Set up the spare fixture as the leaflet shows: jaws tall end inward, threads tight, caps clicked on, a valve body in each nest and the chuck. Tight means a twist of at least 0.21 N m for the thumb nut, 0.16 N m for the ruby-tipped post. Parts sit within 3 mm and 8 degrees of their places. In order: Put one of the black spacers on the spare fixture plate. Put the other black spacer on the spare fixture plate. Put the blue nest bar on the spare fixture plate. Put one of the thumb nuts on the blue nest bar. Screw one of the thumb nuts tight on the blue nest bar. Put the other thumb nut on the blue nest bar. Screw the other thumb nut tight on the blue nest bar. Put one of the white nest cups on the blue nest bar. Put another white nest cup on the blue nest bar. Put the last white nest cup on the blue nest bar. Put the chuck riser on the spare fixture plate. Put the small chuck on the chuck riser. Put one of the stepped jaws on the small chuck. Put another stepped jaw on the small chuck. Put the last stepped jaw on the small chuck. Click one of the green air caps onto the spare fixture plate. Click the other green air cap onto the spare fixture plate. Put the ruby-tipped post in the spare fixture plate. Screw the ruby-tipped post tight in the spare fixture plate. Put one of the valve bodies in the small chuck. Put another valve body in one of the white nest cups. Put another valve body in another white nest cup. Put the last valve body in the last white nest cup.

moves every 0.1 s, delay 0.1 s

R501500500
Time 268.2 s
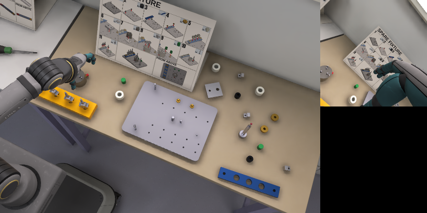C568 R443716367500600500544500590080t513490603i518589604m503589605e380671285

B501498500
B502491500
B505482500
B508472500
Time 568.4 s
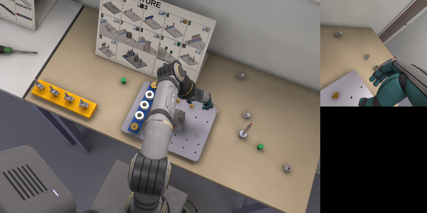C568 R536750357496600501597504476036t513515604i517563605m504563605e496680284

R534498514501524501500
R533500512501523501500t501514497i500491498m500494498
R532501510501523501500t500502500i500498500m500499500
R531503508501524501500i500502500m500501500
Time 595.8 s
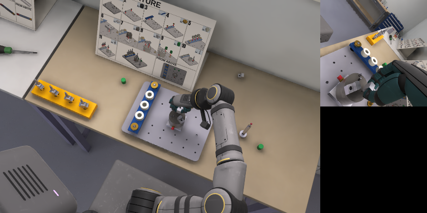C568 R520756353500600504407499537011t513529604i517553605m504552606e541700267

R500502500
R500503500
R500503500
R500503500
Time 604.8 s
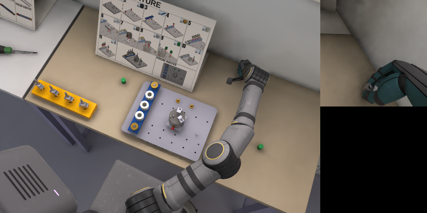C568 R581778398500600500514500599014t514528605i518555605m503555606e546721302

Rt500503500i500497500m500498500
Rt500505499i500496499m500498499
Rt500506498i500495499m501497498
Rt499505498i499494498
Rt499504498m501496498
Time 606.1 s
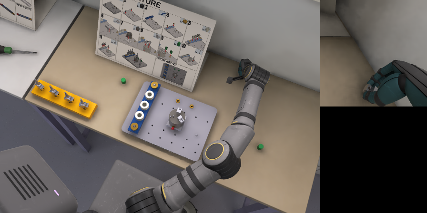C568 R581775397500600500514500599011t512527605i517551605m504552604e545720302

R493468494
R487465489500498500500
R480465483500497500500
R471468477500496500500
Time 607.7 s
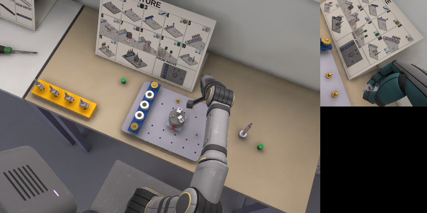C568 R536747363500600501498499600011t512527605i517551605m504552604e521686262

R452493469499496501500e488502463
R455497470499495501500
R458503473499495501500
R464511477498496501500
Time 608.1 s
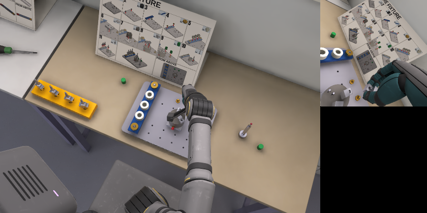C568 R523746355500600500494500600011t512527605i517551605m504552604e518686253

R471517483498496502500
R481521489
R490522494
R496519498
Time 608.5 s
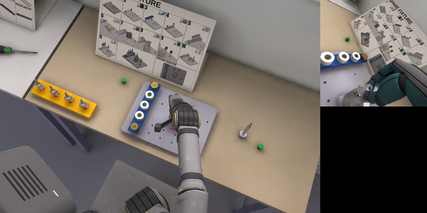C568 R513752349498600498490501599011t512527605i517551605m504552604e517688247

R499515500
R500509500
hold
R501502500
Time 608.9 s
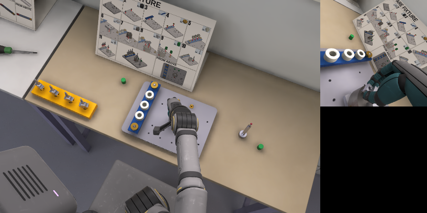C568 R513756348498600498490502599011t512527605i517551605m504552604e517687248

hold
hold
hold
R500500501500500499500
R499501501
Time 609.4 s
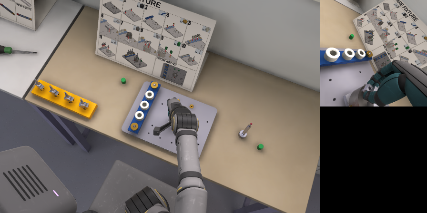C568 R513756348498600498490502599011t512527605i517551605m504552604e517687248

R499502501
R499502501
R500502501
R501502501
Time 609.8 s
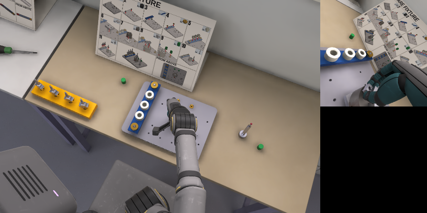C568 R512757349499600498490502599011t512527605i517551605m504552604e516687249

R501503500
hold
R500503500
hold
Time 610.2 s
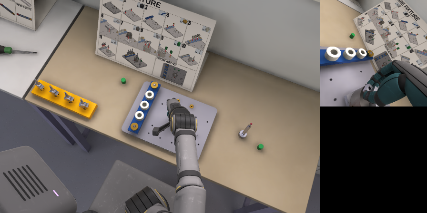C568 R512758349499600498490502599011t512527605i517551605m504552604e516687249

R500502501
hold
hold
hold
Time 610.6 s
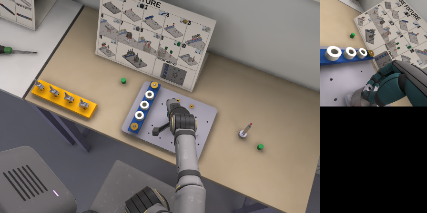C568 R512758349499600498490502599011t512527605i517551605m504552604e516687249

R501501500
R501502500
R501503500
hold
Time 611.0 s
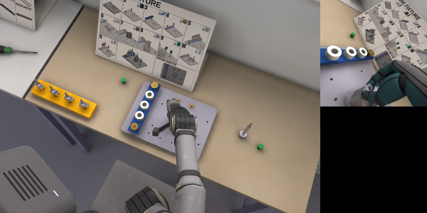C568 R512759349499600498490502599011t512527605i517551605m504552604e516687249

R501503501
hold
R501502500
R500501500
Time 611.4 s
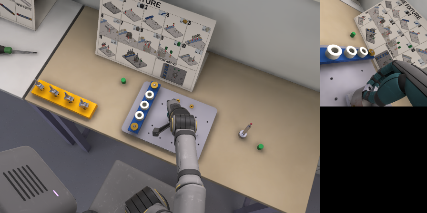C568 R512760349499600498490502599011t512527605i517551605m504552604e516687250

hold
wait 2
Rt500501500i500501500m499500500
Rt501500500i500500501m500499500
Rt500499500i500501500m500501500
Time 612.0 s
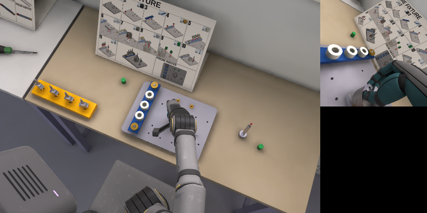C568 R512760349499600498490502599012t512527605i517552605m504552605e516687250

Rt500498500i500501500m501502500
Rt500498500i500502500m500503500
Rt500497500i500503500m500503500
Rt500494500i500506500m500506500
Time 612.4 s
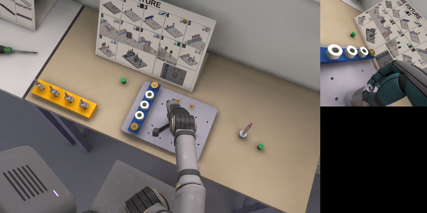C568 R512760349499600498490502599016t512525605i517553605m504554605e516687250

hold
Rm499503501
hold
hold
Ri501501500
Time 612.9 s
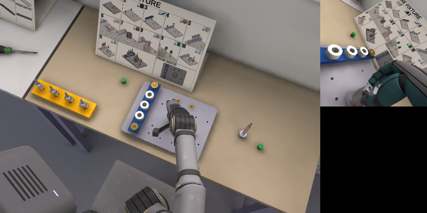C568 R512760349499600498490502599027t512519605i518559605m503559605e516687250

Rt501500500m500501500
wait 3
R501496501t500497500i500503500m500504500
R501491501m500505500
R501484501m500503500
R500478502499499500500
R495474506500497500500m500499500
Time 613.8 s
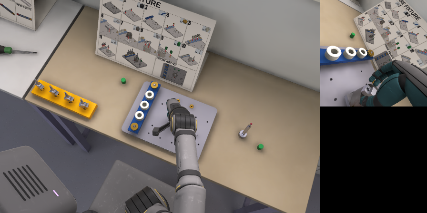C568 R512757349499600498490501599033t513517605i518563605m503564605e516687249

R488474512500495500500
R478481521500492500500e504495519
R470490530500490500500
R464497537501488500500
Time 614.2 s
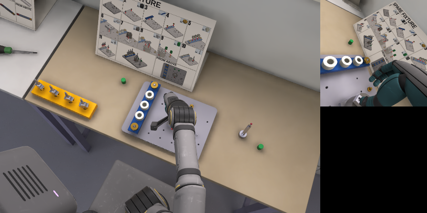C568 R508749353499600498484502599033t513516605i518563605m503563605e517686253

R461500541501487500500
R459501542502487500500
R459502541502487500500e485492548
R461504538502488500500
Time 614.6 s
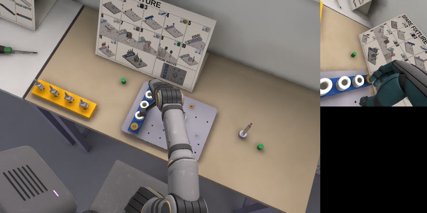C568 R497749364500600498472502596033t513516605i518563605m503563605e515683265

R464507535502489500500
R466510533501490500500
R466515533501491500500
R465520534501491501500
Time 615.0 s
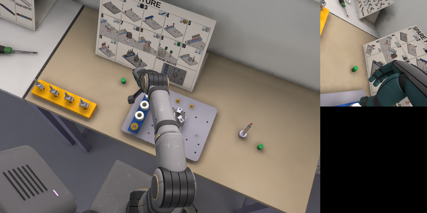C568 R485751376500600499460501592033t513516605i518563605m503563605e509681279

R464526534501491501500
R466529532501492500500e512522549
R471531526500494500500
R479531519500495500500e511523536
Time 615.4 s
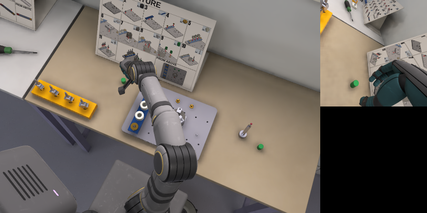C568 R472759388500600500450500586033t513516605i518563605m503563605e512688298

R488531512e511520526
R495528506e512516518
R498522502
R500515500
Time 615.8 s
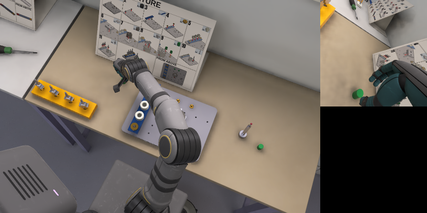C568 R467768392500600499447500585033t513516605i518563605m503563605e515693305

R500508500e503504504
R501504500
hold
hold
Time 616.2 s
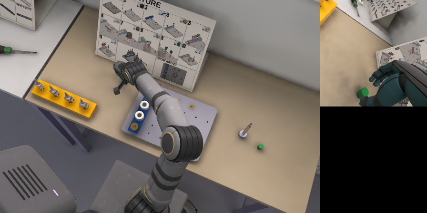C568 R467772392500600500447500585033t513516605i518563605m503563605e516695306

hold
hold
hold
R501499499
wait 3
R501502500
R501505500501500500500e502502501
R501508499
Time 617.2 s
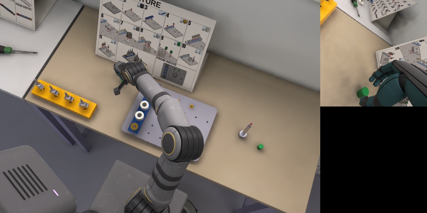C568 R467772392500600500447500585033t513516605i518563605m503563605e516695306

R500509499501501500500e503504503
R501509499
R501508500
R501506500e504504503
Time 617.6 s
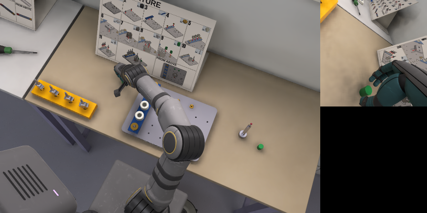C568 R467775391500600501447499585033t513516605i518563605m503563605e517696307

R501504500
hold
hold
hold
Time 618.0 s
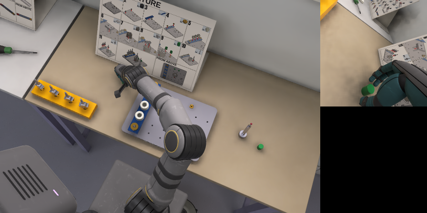C568 R467776392500600501448499585033t513516605i518563605m503563605e518697308

Rt501508500i500494500m500494500
Rt501514500i500491500m500490500
Rt501513500i500491500m500490500
Ri500493500
hold
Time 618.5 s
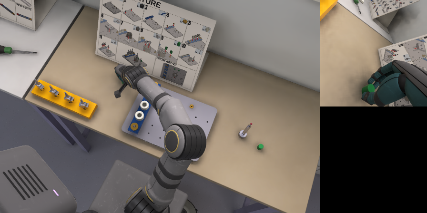C568 R467776392500600501448499585015t514527605i518555606m503554606e518697308

Rt500505498i499493499m500497499
Rt500508497i499491498m500495499
Rt500509497i499490497m500494498
Rt501512496i499490496
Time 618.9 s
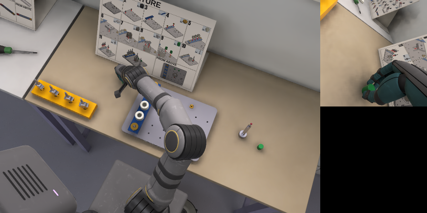C568 R467776392500600501448499585011t513528605i518552606m503552606e518697308

Rt501516495
Rt501519494i499493497m501496498
hold
hold
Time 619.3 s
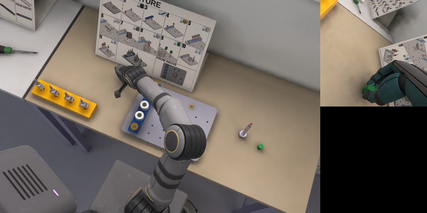C568 R467776392500600501448499585010t513529605i517552605m503551605e518697308

R501496499t498503499i501498499m500499499
R501492499t497504499i501496499
R502485499500499500500t497505499i501493499m500497499
R503479499t498508498i500492499m500495499
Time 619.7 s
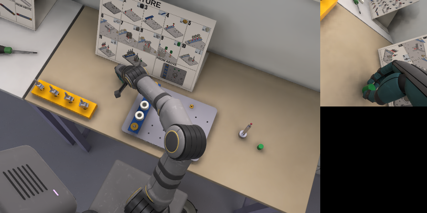C568 R467776391500600501448499585012t512528605i518553605m503553606e518696307

R505472499500498500500t500511497i500491498m500494498
R507467498t502513495i499492497m500493497
R512462496500497500500
R519460493500497500500
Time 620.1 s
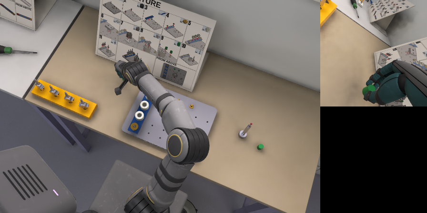C568 R468768391500600501446499584010t510528605i519550606m503552606e520695305

R531465489500496500500t501506499i498502500m501499500
R543473485499495500500t502508499i497503500
R551483481499494500500t503511498i496503500m502498500
R555490479499494500500t503513497i497500499m501496499
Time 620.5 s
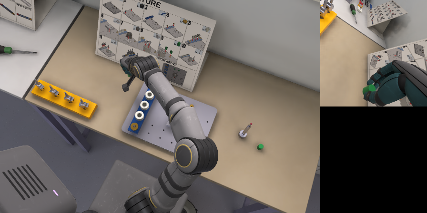C568 R479756387500600501442499582012t511529605i517554606m504553606e528695295

R556495478499494500500t503514496i499496498m501494497
R556497478499494500500t502513495i501493498m500491495
R556498478499494500500
R554501477499494500500e527520473
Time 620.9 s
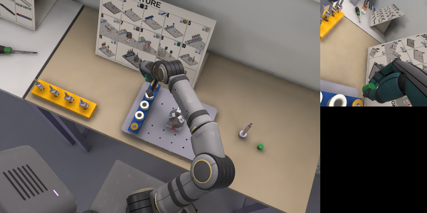C568 R494754381500600500437500578011t514531605i515556605m504553606e536698288

R550508477500494500500t497500499
R545515478500495499500
R538521480500496499500t496502499
R531523483499497499500t497507498m500495498
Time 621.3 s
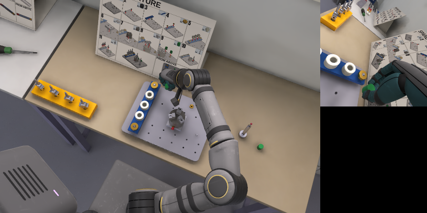C568 R511755374500600501433499574012t513526605i516552605m504550604e544705279

R522524488t498513497m500496498
R514523492t499517495
R506520496
R503515498
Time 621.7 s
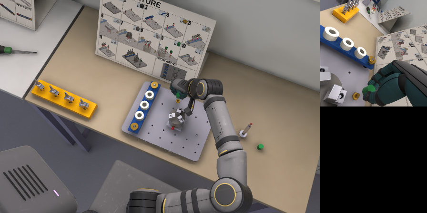C568 R519763369501600500431500572011t511527605i516552605m504551604e548709275

R501509500t499504499
Rt500507498
Rt501509498
R500500500t502513496i500496499
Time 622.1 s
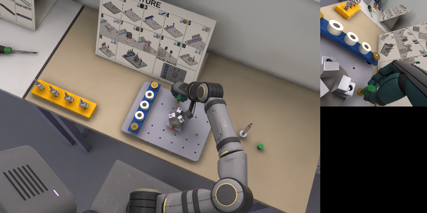C568 R520767369501600500431501572012t510527605i516552605m504551604e548710275

Rt503517495
Rt503520494
hold
hold
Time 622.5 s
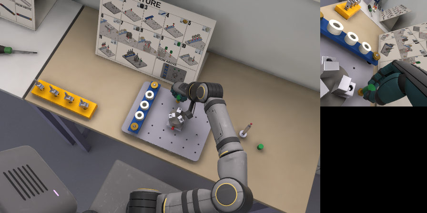C568 R520767369501600500431501572011t511529605i516553605m504552604e548710275

R500500501498500500500
R499500501495500501500
R498500502494500502500
R498501502494499502500
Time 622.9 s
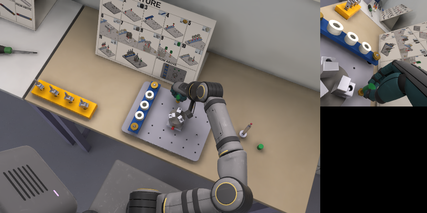C568 R520767369501600498431502572011t512530605i516555605m504553605e548710276

hold
R500502500
R501502500
R500502500
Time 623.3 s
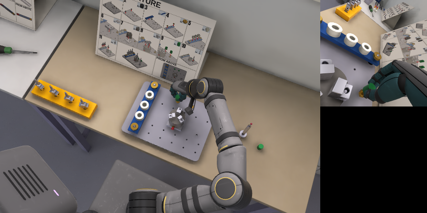C568 R519768369499600493430504571011t512531605i516555605m504553605e548710279

R500503500
R500504500
hold
Rt498501499
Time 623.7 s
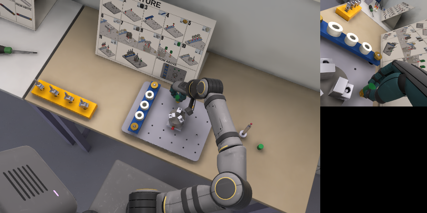C568 R519768369499600493430504571011t512531605i516555605m504553605e548710279

Rt498501498
Rt498502497
Rt499506496
Rt500512496
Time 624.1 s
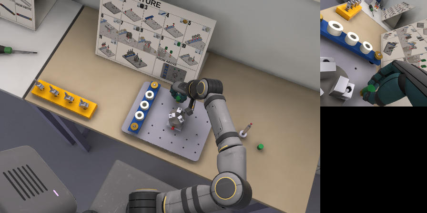C568 R519769369499600493430504571012t511526605i516551605m504550604e548711279

Rt501516496
hold
hold
hold
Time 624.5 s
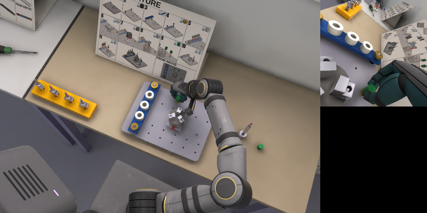C568 R519769369499600493430504571011t511528604i516552605m504551604e548711279

Ri500495498m500493497
Rt500513496
R501501500501500500500
R501502500501500501500
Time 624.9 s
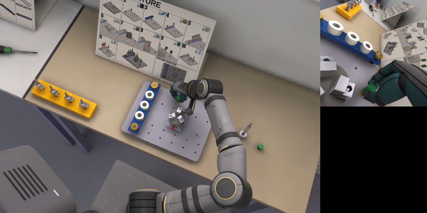C568 R519769369499600493430504571011t511528604i516553605m504552604e548711279

R501503500502500501500
R500503500
R500503500
R500503500
